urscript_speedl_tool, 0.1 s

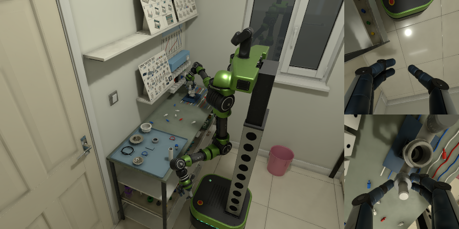R 177 1053 2041, 2 100 0, 99 -2 14, 32, tips 0 -24 144, 12 26 146, -12 26 146. L 81 1216 896, 0 100 0, 68 0 -73, 26, tips 0 22 146, 12 -21 146, -12 -21 146. Base. Camera 1980, 0 56 83, 100 0 0

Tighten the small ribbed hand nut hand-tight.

speedl(in_tool([0.000, 0.000, 0.000, 0.03, -0.06, -0.07]), a=5) # right
rq_move(190) # right
set_thumb([0.000, 0.000, 0.000]) # right
set_index([0.000, 0.000, 0.000]) # right
set_middle([0.000, 0.000, 0.000]) # right
speedl(in_tool([0.000, 0.000, 0.000, 0.00, 0.00, 0.00]), a=5) # left
rq_move(202) # left
set_thumb([0.000, 0.000, 0.000]) # left
set_index([0.000, 0.000, 0.000]) # left
set_middle([0.000, 0.000, 0.000]) # left
set_base([0.000, 0.000, 0.00])
